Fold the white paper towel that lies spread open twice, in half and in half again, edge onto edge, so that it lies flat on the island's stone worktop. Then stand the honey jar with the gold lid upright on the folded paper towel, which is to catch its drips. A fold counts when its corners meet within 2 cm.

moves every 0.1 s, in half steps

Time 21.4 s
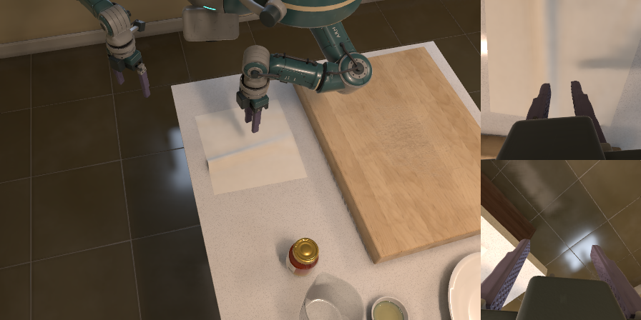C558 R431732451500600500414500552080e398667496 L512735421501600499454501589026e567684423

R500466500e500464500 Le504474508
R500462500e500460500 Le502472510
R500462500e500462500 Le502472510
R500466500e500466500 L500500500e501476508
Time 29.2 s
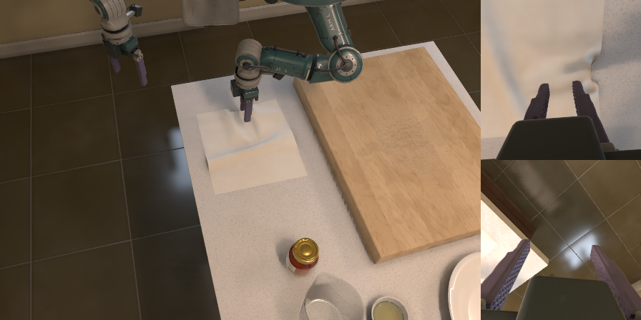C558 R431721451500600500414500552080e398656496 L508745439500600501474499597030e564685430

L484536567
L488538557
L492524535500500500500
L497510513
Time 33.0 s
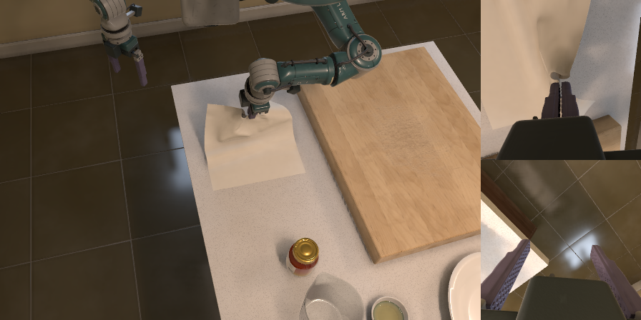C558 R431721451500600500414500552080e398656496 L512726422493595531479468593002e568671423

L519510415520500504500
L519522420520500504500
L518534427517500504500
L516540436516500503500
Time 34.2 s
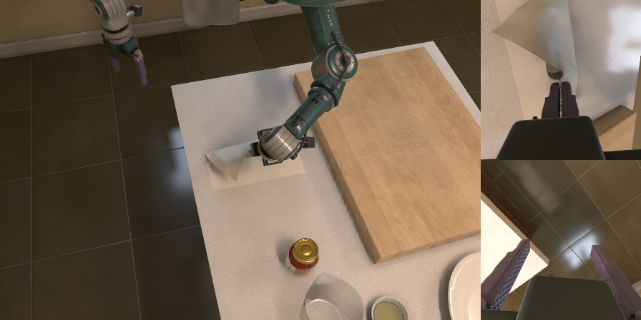C558 R431721451500600500414500552080e398656496 L517733401489587548480451585002e555674418

hold
L500500500
hold
hold
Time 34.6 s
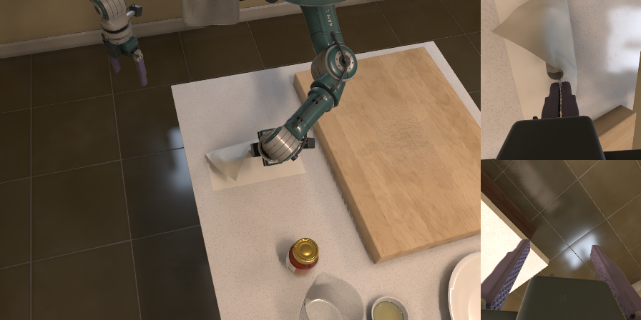C558 R431721451500600500414500552080e398656496 L517733401488587549481450584002e555674417

hold
hold
hold
L497500516
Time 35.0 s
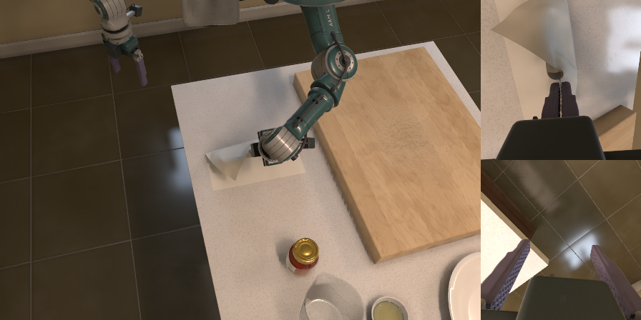C558 R431721451500600500414500552080e398656496 L517733401488587549481450584002e555674417

L493502531
L491506539
L490506538
L494504526
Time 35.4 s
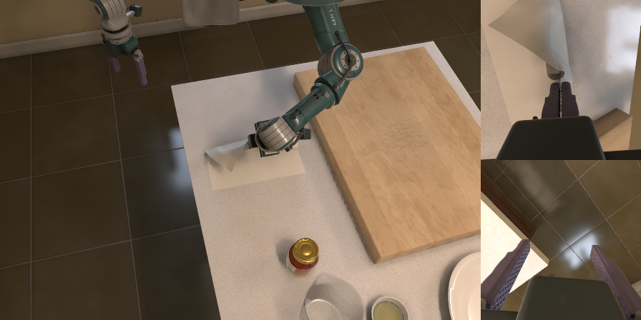C558 R431721451500600500414500552080e398656496 L515734408489587548481450585002e559675420

hold
hold
hold
hold
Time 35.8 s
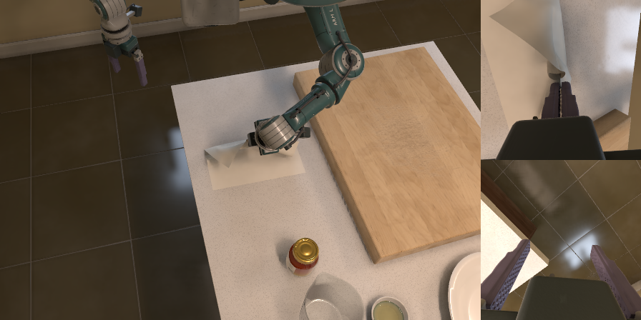C558 R431721451500600500414500552080e398656496 L515734409488587549481450584002e559675420

hold
hold
hold
hold
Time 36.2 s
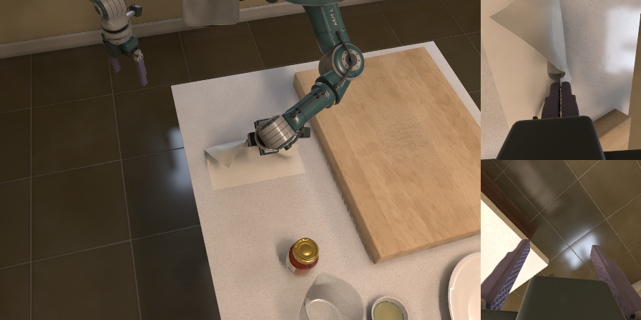C558 R431721451500600500414500552080e398656496 L515734409488587549481450584002e559675420

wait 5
L501504508
L502510517
L503514518
L503516513500500500522
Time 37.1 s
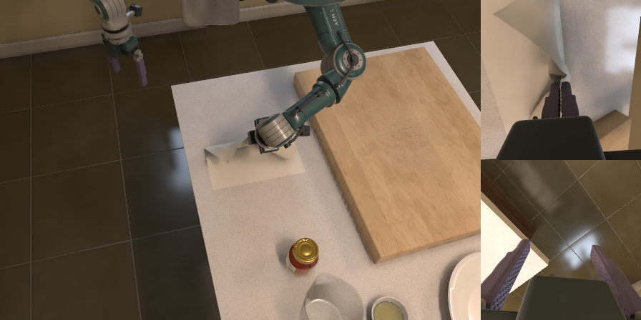C558 R431721451500600500414500552080e398656496 L515735411489587549481450584002e561676421

L502512504
L501508498500500500524
L501504496
L502498491500500500521
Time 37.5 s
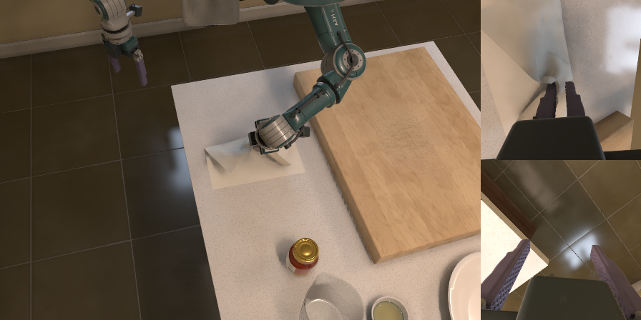C558 R431721451500600500414500552080e398656496 L516738411489587549481450584016e561676422

L504476483
L506458474
L505464478
L502484491
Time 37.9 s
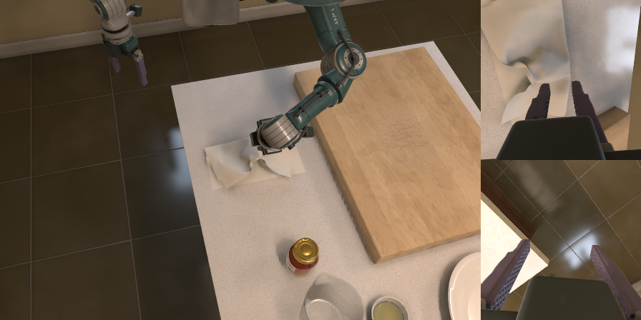C558 R431721451500600500414500552080e398656496 L517732407488587548480450585028e560674420

hold
hold
L500500500
R500502500
R500508500e500508500 L500498500e501504498
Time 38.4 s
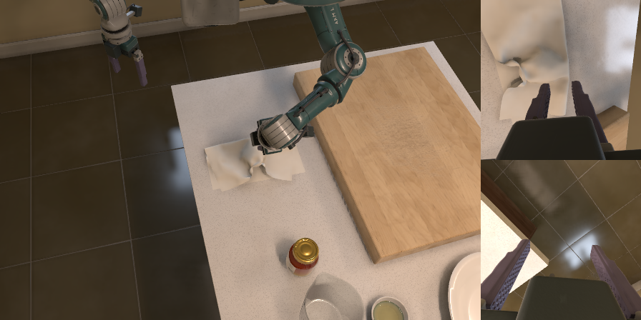C558 R431721451500600500414500552080e398656496 L517731407489587549481450584028e560674420

R500516500e500518500 Le503510497
R500524500e500526500 Le505516497
R500532500e500532500 Le507520495
R500538500e500538500 Le505524494
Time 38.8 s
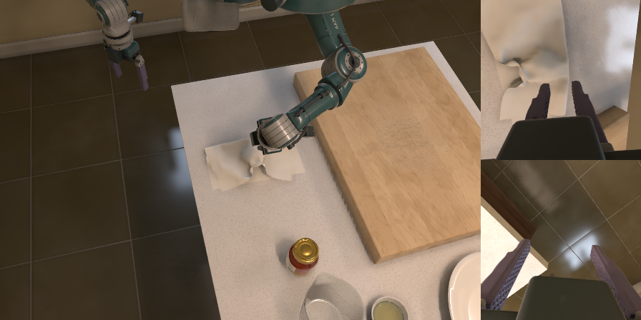C558 R431727451500600500414500552080e398660496 L517731407489587548480450585028e561677419

R500540500e500542500 Le505528494
R500540500e500542500 Le502530494
R500540500e500540500 Le502528494
R500538500e500538500 Le502526494
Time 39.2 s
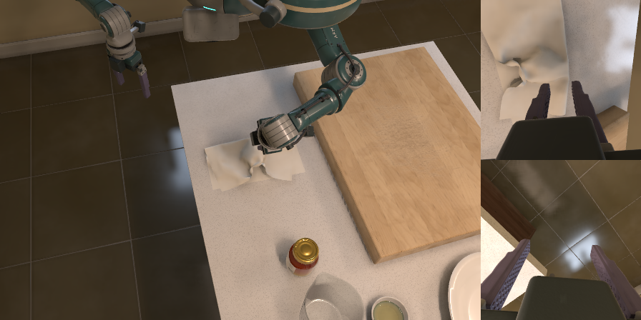C558 R431735451500600500414500552080e398669496 L517731407489587548480450585028e562682418

R500534500e500534500 Le501522496
R500526500e500526500 L500502500e498518496
R500518500e500518500 Le500512497
hold
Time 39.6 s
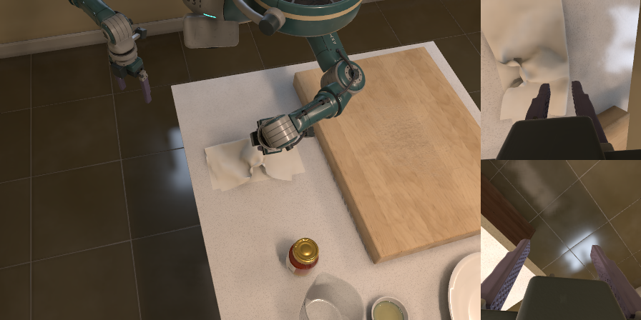C558 R431740451500600500414500552080e398674496 L517732407489587548480450585028e562686418

hold
hold
hold
R525500472492488501493 L511508499493506499504
R551500443484476500487 L525516497483512499500e529482508
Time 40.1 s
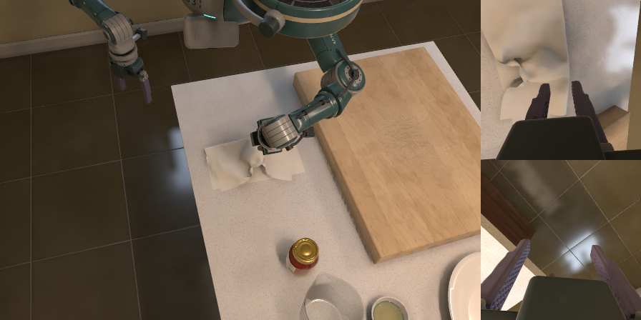C558 R432739450500600498413501550080e398675495 L517732407489587548481451585028e563686418

R569500424479468501500 L535520495476516498500
R570498423479468501482 L532520495476516498500
R570498426479468501500 L529520495477516500500
R570496426477468500493 L531520494477516500500
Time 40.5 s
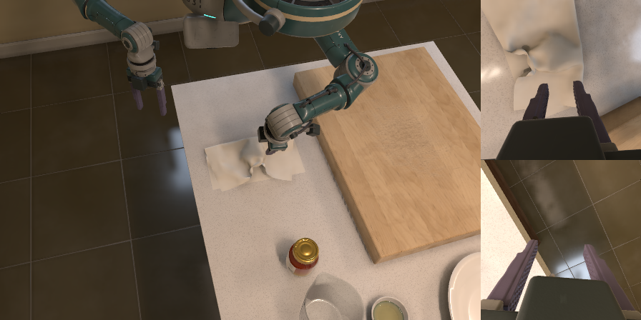C558 R445739435501599485405506530060e406676484 L524736406495594534491466594032e570682421

R570498426477468500500 L532520495477516500500
R570498426477468500494 L531520497476516498500
R572502427477468500500 L529520495477516500505
R575508432476468501495 L528524494477516500500
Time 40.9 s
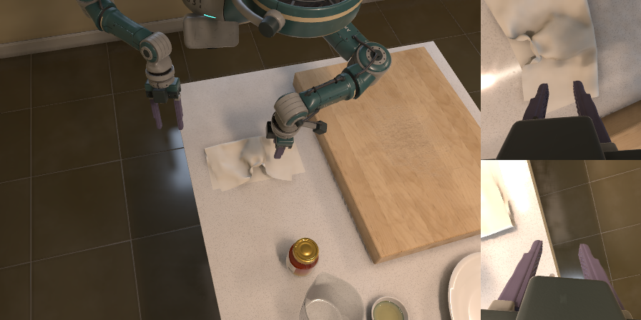C558 R459739420506596471401509507047e414677475 L530740405498598518501482598032e577678425

R577516436476466501500 L525532495480514499500
R581520442479466501495 L521538496480512499500
R579524443479468501500 L517542495483512499497
R582524443477468500495 L517542495483510499500
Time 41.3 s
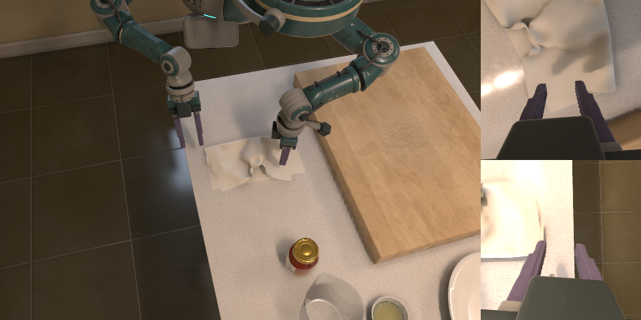C558 R475743409513591460402507484037e425681469 L534747404500600505510495599037e581675428

R582524443477468500500 L510528498490506500500
R582524446477468500495
R582524446476468501500
R577522449479470501500 L500500500
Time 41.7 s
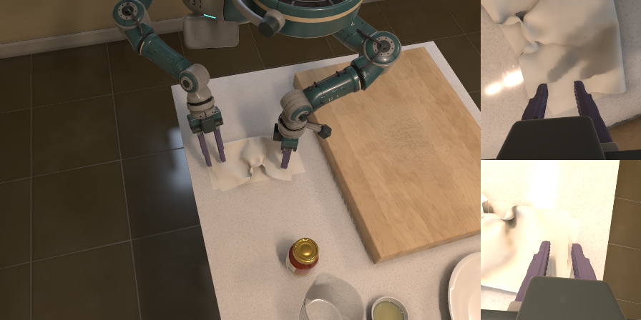C558 R491747398523584451408503462027e438685465 L535750404500600501513499599034e582675429

R552514465484480500500
hold
hold
hold
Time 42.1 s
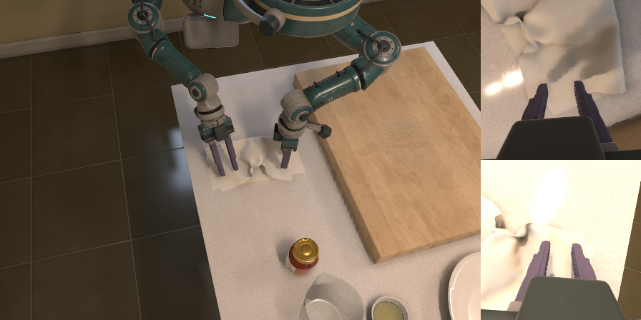C558 R498749393527581448411500454027e445686464 L535750404500600501513499599034e582674429

hold
R500518500 L500516500
R500532500 L500530500
R500534500 L502532501
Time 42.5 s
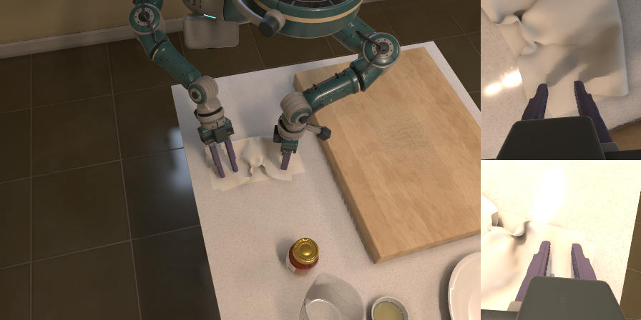C558 R498752393527581448411500454027e446687465 L535753404500600501513499599034e581676429

R500524500 L500522500
R500512500 L500510500
L500504500
R499506502 L505502504500494500500
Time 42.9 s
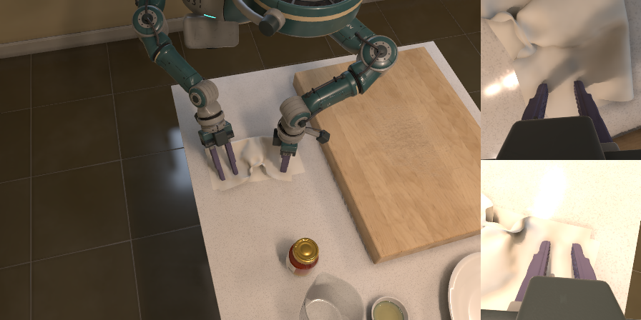C558 R498755393527581447411500454027e447689465 L535756404500600501513499599034e581677429

L508502506500488500500
L512502510500482500500
L514502511500480500500
L513502513501480498500
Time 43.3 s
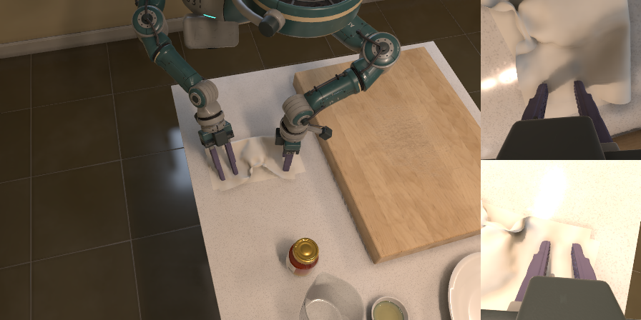C558 R498755393527581447411500454027e447689465 L537756405500600500503500600034e582675430

L511502512501482498500
L508502509501488498500
hold
hold
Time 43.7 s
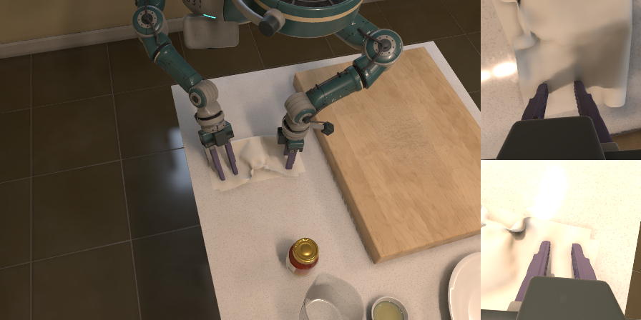C558 R498755393527580447411500454027e447689465 L538756406500600500494500600034e583674430

hold
R496504502502504501500 L503502505500496500500
R493504502502508501500 L507502508500490500500
R487504503500512500500 L508502509500486500500
R485504503500514500500 L508502509501486498500
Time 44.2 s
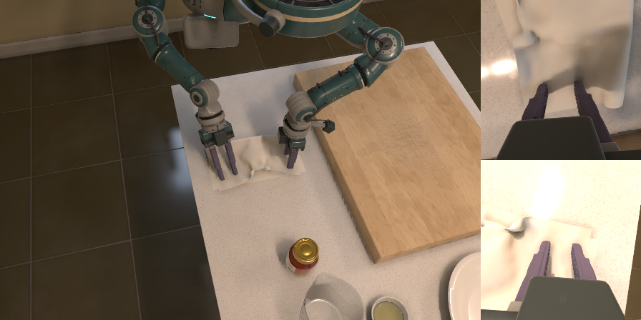C558 R497755393525580446409500457027e447689465 L539756407500600500489500599034e584672431

R483504505502514501500 L505502509501488498500
R483504505502514501500 L507502511500488500500
R483504505502514501500 L507502511500488500500
R485504506502514501500 L505502509502488501500
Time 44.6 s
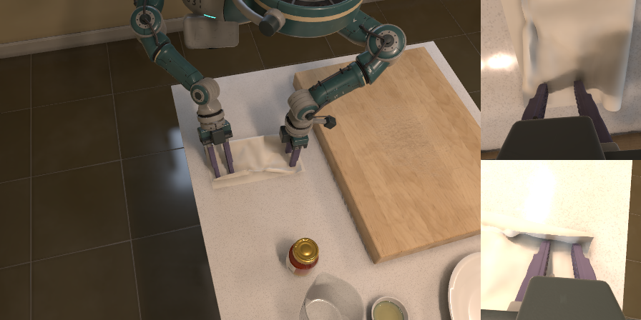C558 R495755394521580444406500466027e446689465 L540756409500600500480500598034e584671431

R489504504502510501500 L502502507503492500500
hold
hold
hold
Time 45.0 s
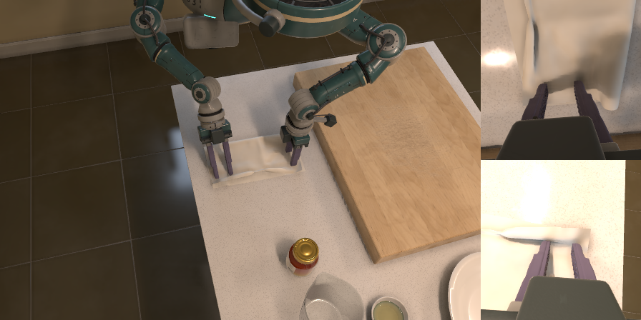C558 R494755394518581444405500469027e446690466 L541756409500600501477499597034e585670431

hold
hold
R493492505 L502490501
R492478509 L500476503500500500506
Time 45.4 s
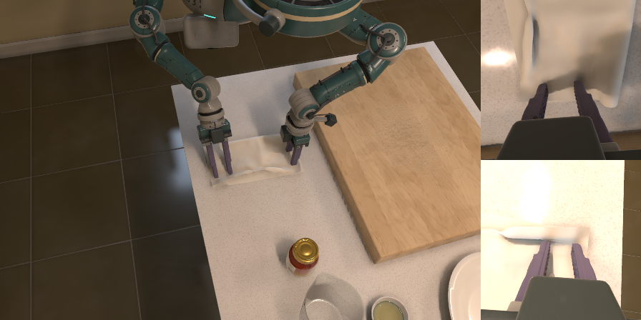C558 R493754395518581444405500470027e445689466 L541755410500600501477499597034e585670431

R491452521 L500450500
R487440528 L498436499
R488454524 L498450499
hold
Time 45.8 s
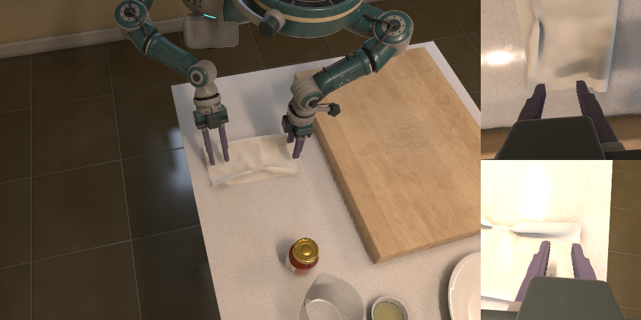C558 R491745399518581444405500470027e437685465 L541745410500600500477500597040e586663433

hold
L500500500
hold
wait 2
R501502514509502502509e504506501 L493502512503466497506
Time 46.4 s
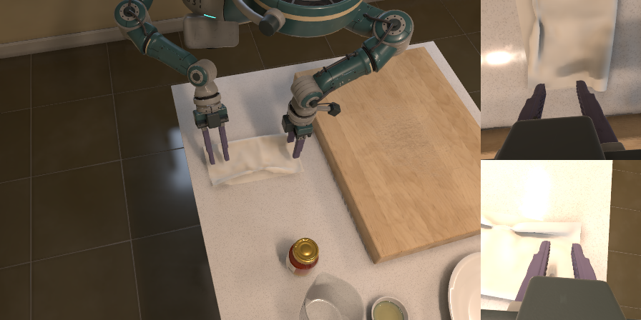C558 R491745399518581444405500470027e437685465 L541745410500600500477500597040e586663433

R503502528517504504517e507498498 L484502523507432495512
R504504537522506505500 L479502532508412493500
R502502535521506506524 L478502534509408495518
R503504538521506506500 L478504534509408495500
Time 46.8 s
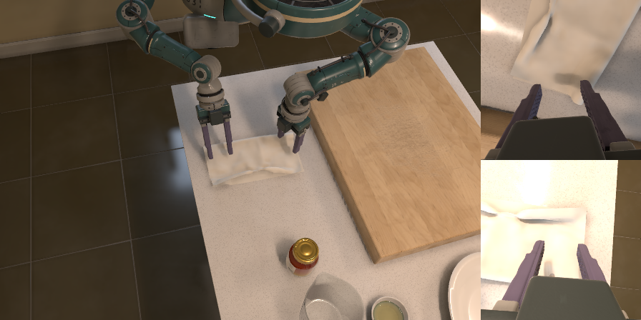C558 R492745404514587452404501473043e439684464 L538745414502600505438497578051e585668431

R503502538522506505514 L476504532509410495509
R503502538523508506500 L476502532508410493500
R501502537523508506509 L476502532508410493505
R503504538523506506500 L478508531509414495500
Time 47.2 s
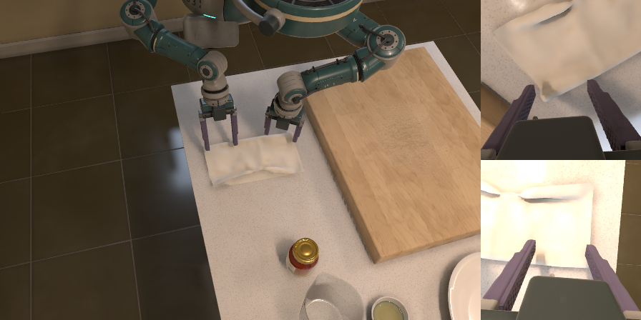C558 R492745412508594467402500478070e442682463 L533746421500599512402498521069e583672430

R502508535521506506500 L481516526508424496500
R502532523513504503500 L488536518505448497500
R501558511 L492550509503472497500
R500556503 L496548505501488498500
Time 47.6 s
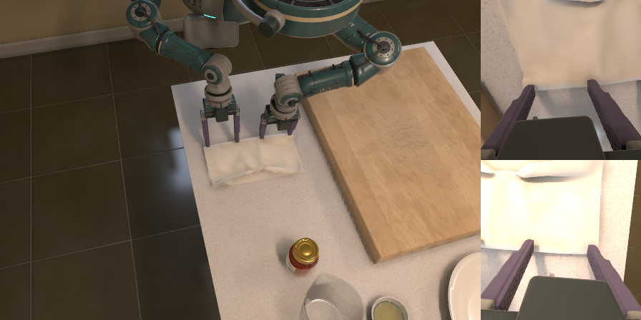C558 R493751417505597476402500481070e445684463 L530752425498599516402500483069e582676430

R500536500 L499532502
L500514500
R497500500 L498500499499500502492
R491472505 L501480496
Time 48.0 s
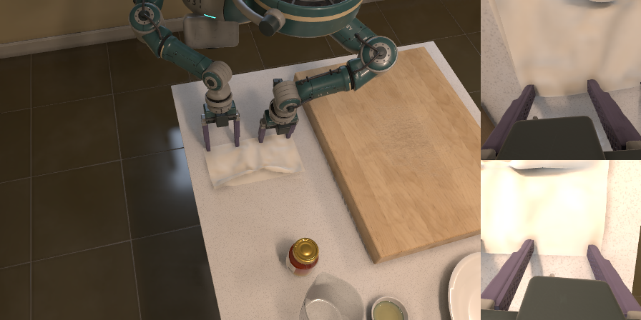C558 R493755417505597476402500481070e446686464 L529755425497599516402500481069e582678430

R482444509502502501505 L499458489500500500490
R465434515503510500500 L492454475498500499500
R444446524507518498500 L482466465494502498475
R422464532510528498500e429490517 L472484455491500498500
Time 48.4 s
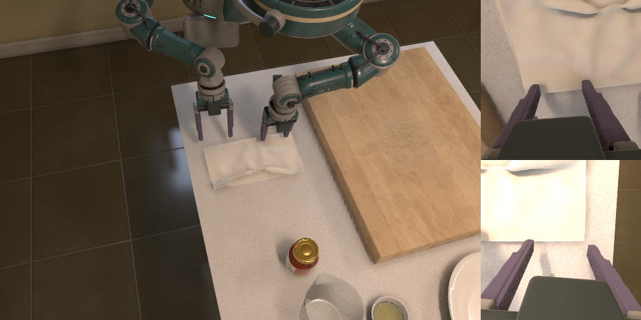C558 R486745420504597477401501486070e437681464 L528748421498599514402500481050e581677429

R410474538511534499507e429498525 L464494445488500498475
R405480541514536499500e426496531 L463500441488500498500
R402480542514538499500 L461500440487500497480e456534475
R404482543514538499500 L463500441487500497500
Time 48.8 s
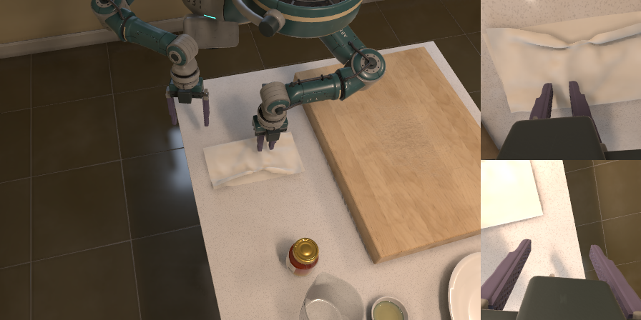C558 R469740428501599485401503510077e423680470 L521747410499600507402500481016e574685425

R404486546514536499500 L463500444487500497500
R407494551513532497500 L476502466
R408500557511530499500 L490500484496500499500
R413504560511528499500
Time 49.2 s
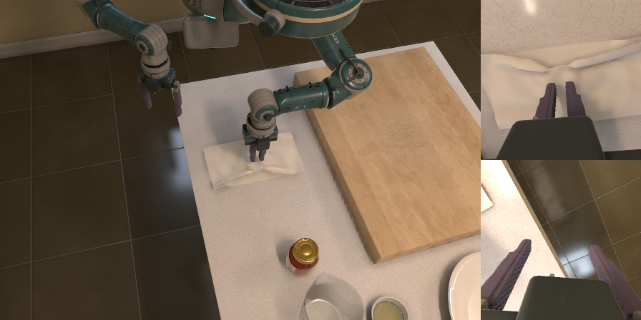C558 R450738437500600492405503532077e409678480 L516747403500600501402500481012e568688422

R414504562511528499500
R414504562511528499500
R418504557510526500500
R446504538507516501500
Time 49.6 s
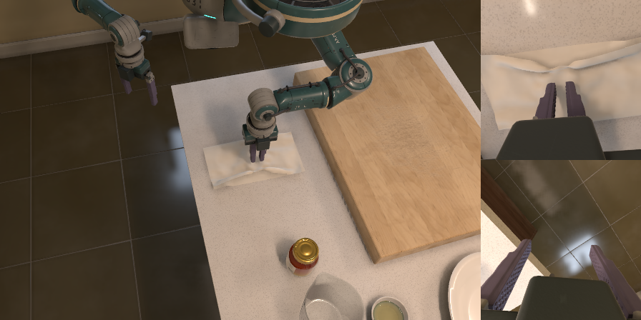C558 R433739449500600499413501549077e399677494 L516747402500600501402500481012e568688422

hold
R497500503500502500500
hold
hold
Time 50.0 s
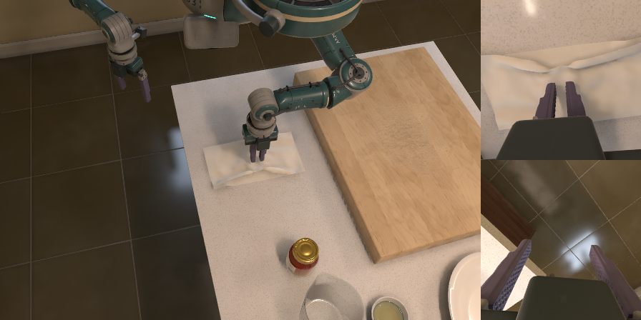C558 R430739451500600500415500552077e398677497 L516747403500600501402500481012e568688422

hold
L501504496500500500540
L503506490500500500540
L503510487500500500540
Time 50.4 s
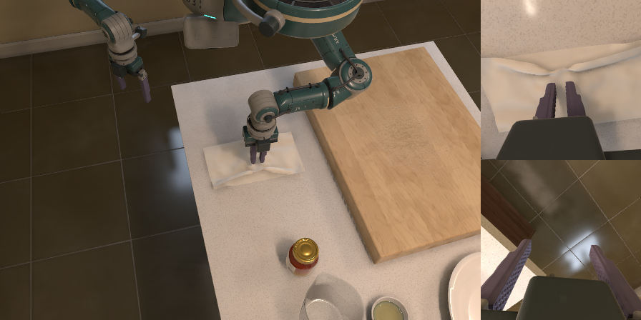C558 R430739451500600500415500552077e398677497 L516748401500600501402500481012e568688422

L503510487500500500540
L502512488500500500540
L503512490500500500540
L503514490500500500540
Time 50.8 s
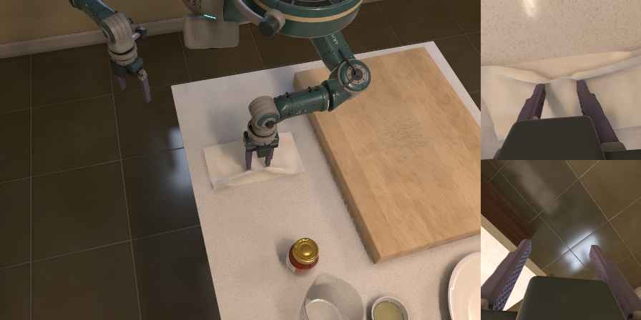C558 R430739451500600500415500552077e398677497 L517750399500600501402500481045e567689422

L503514490
L503516490
L502516491
L500516490
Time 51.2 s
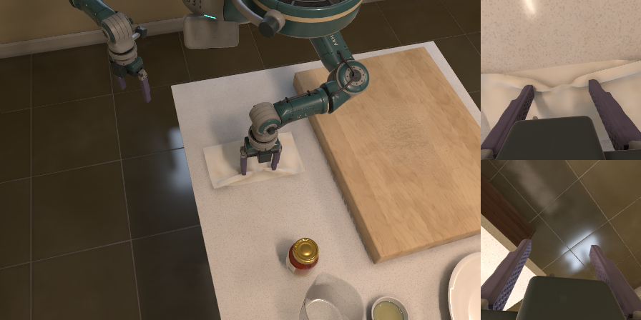C558 R431739451500600500415500552077e398677497 L517754397500600501402500481072e567690422

L502514488
L503514487
L502512488
L502508491
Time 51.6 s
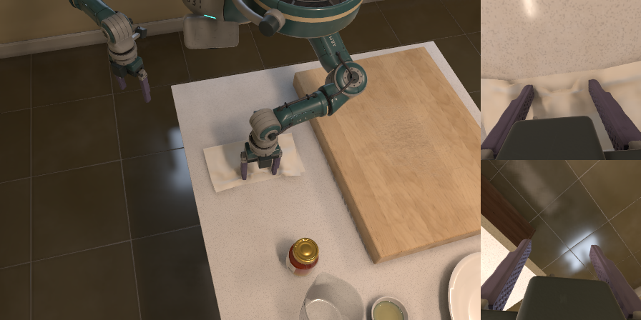C558 R431739451500600500415500552077e398677497 L518756395500600501402500481072e566691422

L499500494497500500490
L497482497
L491462498500500500490
L477454494501500498500
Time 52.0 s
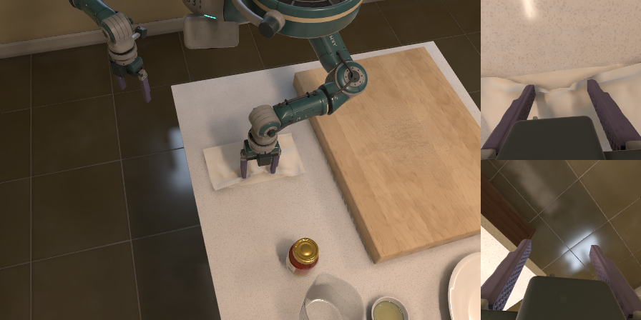C558 R431739451500600500415500552077e398677497 L517751394500600500402500481064e566690421

L458460492501498498470
L436474490501496496500
L420484487501494496468
L413492486501494496500
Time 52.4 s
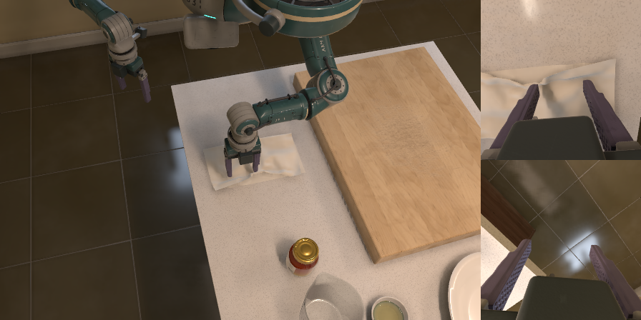C558 R431739451500600500415500552077e398677497 L504746392502600501403503478053e554691417

L412496485501496496470
L417506485500496497500
L426514486
L452514492
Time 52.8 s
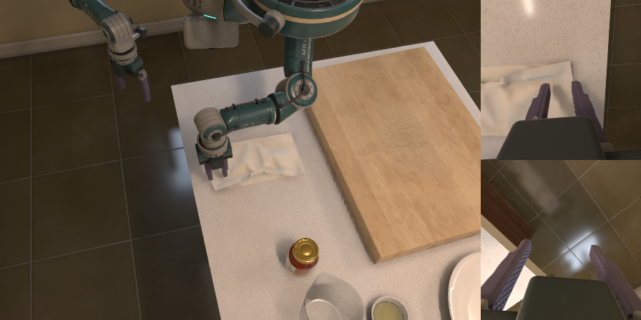C558 R430739451500600500415500552077e398677497 L489748389505600502403505475028e536692414

hold
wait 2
L500500500500500500500
hold
hold
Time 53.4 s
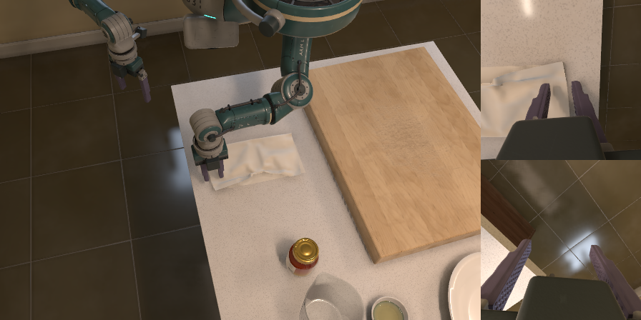C558 R430739451500600500415500552077e398677497 L487748389504600502403505476028e533692415

L501526493500502500500
L500550487
L500550490500502500500
L501528496
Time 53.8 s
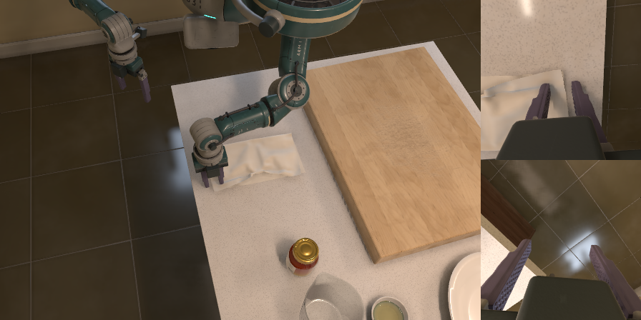C558 R430739451500600500415500552077e398677497 L487755388505600502403505477028e532694416

L501512498
L503506500500500500491
L504506501
L509506502498500499482
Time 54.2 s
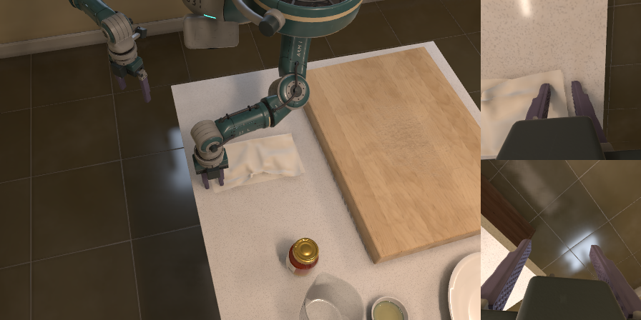C558 R430739451500600500415500552077e398677497 L487756387504600502403504477028e532694416

R500500500 L513506503
L517506504500500497472
L519506505
L513506503
